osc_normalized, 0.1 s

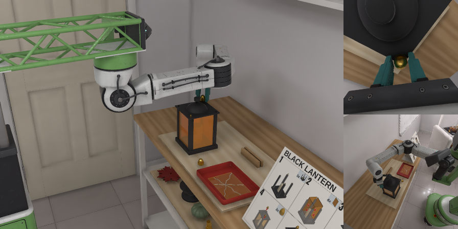R 829 258 215, 0 1 -100, -63 78 0, 33. Base. Camera -63 -1167 949, 41 80 -44, 89 -46 -1

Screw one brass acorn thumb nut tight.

[0.001, 0.000, -0.003, 0.001, 0.001, 0.007, 0.99, 0.000, 0.000, 0.000]
